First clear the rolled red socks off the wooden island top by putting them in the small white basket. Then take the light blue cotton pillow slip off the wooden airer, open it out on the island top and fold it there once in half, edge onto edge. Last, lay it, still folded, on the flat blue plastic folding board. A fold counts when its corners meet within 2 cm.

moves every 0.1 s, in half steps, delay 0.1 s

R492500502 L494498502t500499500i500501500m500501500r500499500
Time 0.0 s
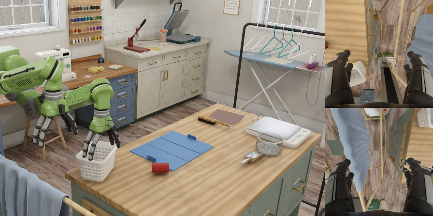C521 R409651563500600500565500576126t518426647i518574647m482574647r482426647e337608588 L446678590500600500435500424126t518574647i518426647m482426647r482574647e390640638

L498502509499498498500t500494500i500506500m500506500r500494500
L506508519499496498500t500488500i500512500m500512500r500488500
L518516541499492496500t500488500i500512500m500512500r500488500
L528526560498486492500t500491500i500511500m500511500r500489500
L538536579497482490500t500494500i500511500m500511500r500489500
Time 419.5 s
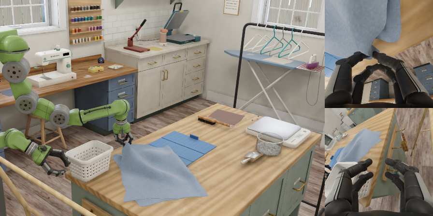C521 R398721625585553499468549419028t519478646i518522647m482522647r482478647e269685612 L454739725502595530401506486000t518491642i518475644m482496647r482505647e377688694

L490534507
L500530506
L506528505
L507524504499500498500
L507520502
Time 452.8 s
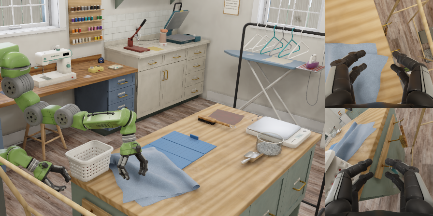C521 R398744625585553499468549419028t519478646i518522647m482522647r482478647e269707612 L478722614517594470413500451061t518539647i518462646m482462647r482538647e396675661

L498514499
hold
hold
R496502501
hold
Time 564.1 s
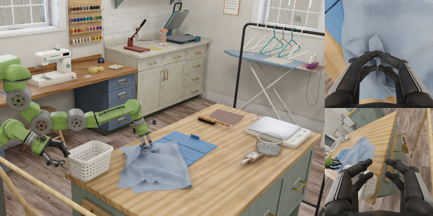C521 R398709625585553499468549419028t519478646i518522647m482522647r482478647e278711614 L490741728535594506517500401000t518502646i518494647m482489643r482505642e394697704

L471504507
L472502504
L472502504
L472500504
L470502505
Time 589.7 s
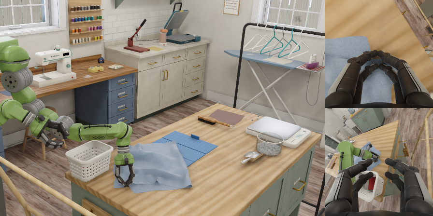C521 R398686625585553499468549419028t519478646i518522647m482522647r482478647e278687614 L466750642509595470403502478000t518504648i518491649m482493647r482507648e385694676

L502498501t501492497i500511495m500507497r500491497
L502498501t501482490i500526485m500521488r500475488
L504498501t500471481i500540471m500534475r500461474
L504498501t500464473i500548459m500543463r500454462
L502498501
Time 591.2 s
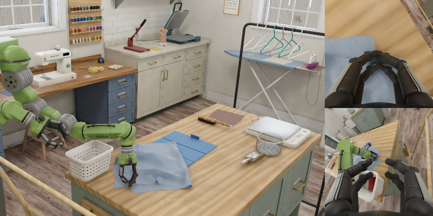C521 R398686625585553499468549419028t519478646i518522647m482522647r482478647e277687614 L471749643509595470403502478000t518501647i518493648m482496646r482505647e389692676

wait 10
L496490501
L496482501
L498484501
hold
hold
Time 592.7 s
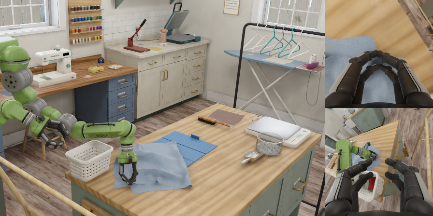C521 R398686625585553499468549419028t519478646i518522647m482522647r482478647e277687614 L470747643509595470403503478000t518501647i518493648m482496646r482505647e389691676

Lt500503499i500502498m500498500r500499500
Lt500504499r500501500
L496496499t500507500i500498499m500494500r500504500
L493496498t500516500i500487500m500485500r500514500
L491498498t500525500i500476500m500475500r500524500
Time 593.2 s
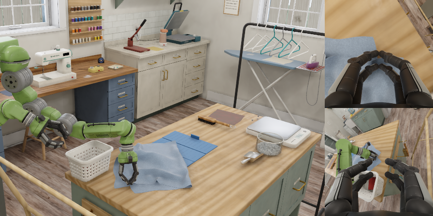C521 R398686625585553499468549419028t519478646i518522647m482522647r482478647e277687614 L470747643509595470403502478004t518510647i518490647m482490647r482510647e389691676

L489498499t500524500i500475500m500475500r500525500
L489498499t500515499i500483499m500484499r500517499
L491498497
L491498497t500501500m500498500
L491498498
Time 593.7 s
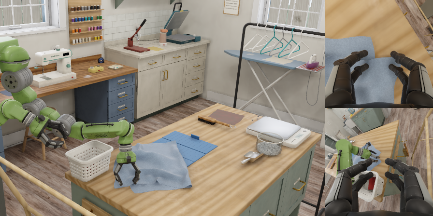C521 R398686625585553499468549419028t519478646i518522647m482522647r482478647e277687614 L468747643509595470403503478052t518534646i518466647m482467646r482534646e387693676

L491498498
L491498498t500499500i500501500m500501500r500499500
L491498498
L491498498
L491496498
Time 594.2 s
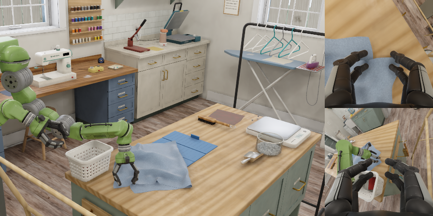C521 R398686625585553499468549419028t519478646i518522647m482522647r482478647e277687614 L467747642509595470403503478051t518533647i518467647m482467647r482533646e386693676

L489498499
L491498498
L491498498
hold
hold
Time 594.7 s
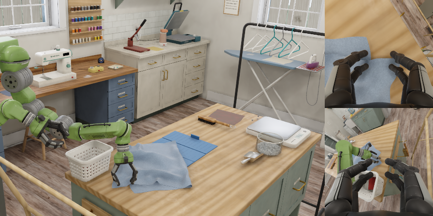C521 R398686625585553499468549419028t519478646i518522647m482522647r482478647e277687614 L465747642509595470403502478050t518533647i518467647m482467647r482533646e384694676

L496498499500498500500
L486500496
L477502492499500502500
L477504494
L484506496499500502500
L491508497
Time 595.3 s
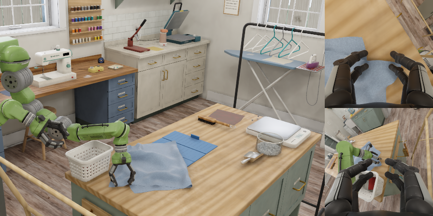C521 R398686625585553499468549419028t519478646i518522647m482522647r482478647e277687614 L462748641508595470403501477050t518533647i518467647m482467647r482533646e382696676

L497510497
hold
L498500501
L496500501
hold
Lt500497500i500503500m500503500r500498500
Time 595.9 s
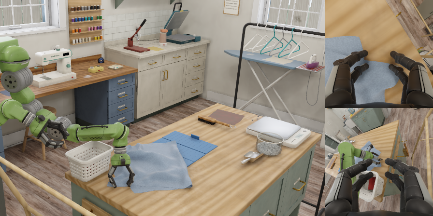C521 R398686625585553499468549419028t519478646i518522647m482522647r482478647e278687614 L462750641508595470403500477049t518533647i518467647m482467647r482533646e382696676

Lt500495500i500505500m500505500r500495500
L498500501t500495500i500505500
Lt500495500i500505500m500505500
Lt500495500i500506500m500505500r500496500
Lt500495500i500506500m500505500r500496500
Lt500495500i500506500m500505500r500496500
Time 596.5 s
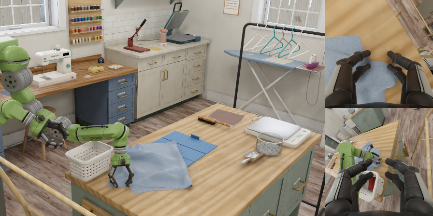C521 R398686625585553499468549419028t519478646i518522647m482522647r482478647e278687614 L462750641507595470403500477033t518525647i518475647m482473647r482529646e382696676

Lt500495500i500506500m500505500r500496500
Lt500495500i500506500m500505500r500495500
Lt500495500i500506500m500505500
Lt500495500i500506500m500506500r500495500
Lt500495500i500506500m500506500r500495500
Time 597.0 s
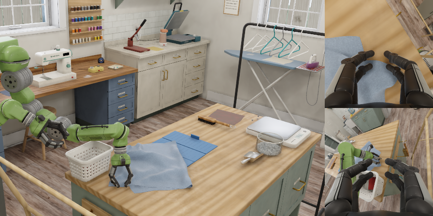C521 R398686625585553499468549419028t519478646i518522647m482522647r482478647e278687614 L462750641508595470403500477017t518517647i518484647m482478647r482526647e382696676

Lt500495500i500506500m500506500r500495500
Lt500495500i500506500m500507500r500495500
Lt500495500i500506500m500507499r500495500
Lt500495500i500506500m500507499r500495500
Lt500495500i500506500m500507499r500495500
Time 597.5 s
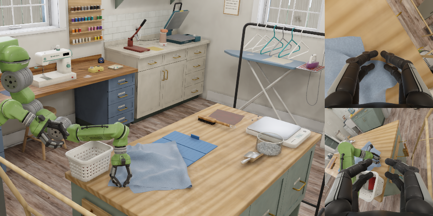C521 R398686625585553499468549419028t519478646i518522647m482522647r482478647e278687614 L462750641508595470403501477001t518509647i518492647m482483647r482520647e382696676

Lt500495500i500506500m500507500r500495500
Lt500495500i500507500m500507500r500494500
Lt500494500i500506499m500507499r500494500
Lt500493499m500509498r500493499
L498502501m500509499r500492499
L500502500m500504499r500495499
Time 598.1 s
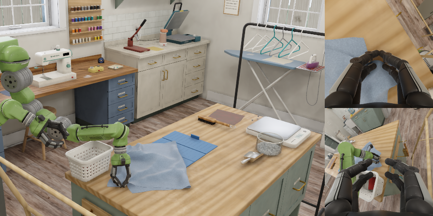C521 R398686625585553499468549419028t519478646i518522647m482522647r482478647e278687614 L462750641508595470403501477000t518506649i518494649m482488648r482516648e382696676

L502502499t500487494i500519491m500515493r500485494
L502502501t500476486i500534479m500531482r500469484
L502502501t500466476i500547462m500543468r500457470
L502500501t500464473i500549457m500539468r500461470
L502496501m500536470
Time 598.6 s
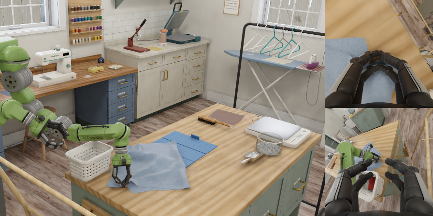C521 R398686625585553499468549419028t519478646i518522647m482522647r482478647e278687614 L463750641507595470403500477000t518503647i518494649m482499644r482506644e383695676

L502496501
Lt500466475
L502498501r500462471
L502498501
L502498501
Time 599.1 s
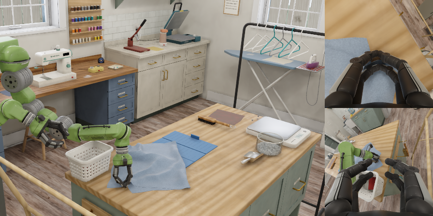C521 R398686625585553499468549419028t519478646i518522647m482522647r482478647e277687614 L464750641508595470403500477000t518502647i518494649m482498644r482507644e384695676

L502498501
hold
L502496499
L502496499
hold
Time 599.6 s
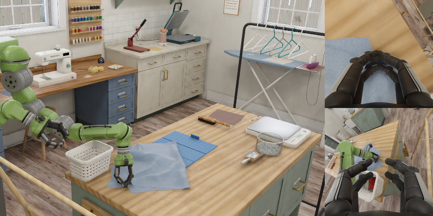C521 R398686625585553499468549419028t519478646i518522647m482522647r482478647e277687614 L466750641508595470403500477000t518502647i518494649m482498644r482507644e385694676

L501498502
hold
L498498501
hold
hold
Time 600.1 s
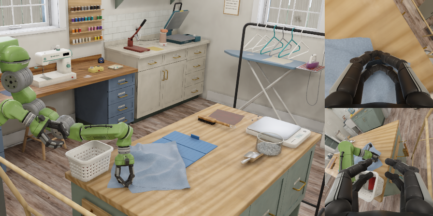C521 R398686625585553499468549419028t519478646i518522647m482522647r482478647e277687614 L466750642508595470403500477000t518502647i518494649m482498644r482507644e386694676

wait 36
L498478499
L498458499
L498448501
L496452501
Re502498499 L496450501e510488497
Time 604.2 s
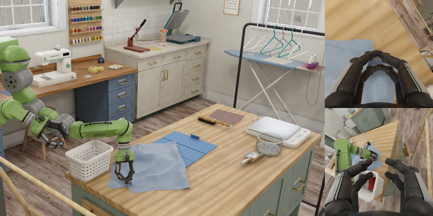C521 R398686625585553499468549419028t519478646i518522647m482522647r482478647e277687614 L466742642508595470403501477000t518502647i518494649m482498644r482507644e386691676

L498452499t501489492i500522486m500512493r500487493e508486498
L498468499t501492494i500517490m500508496r500491496e506488498
Re502504501 L498486499t500492494i500516490r500492496e504492499
Lt500490493i500518489m500510494r500489494e504500499
Lt500497497i500507496m500501499r500499499
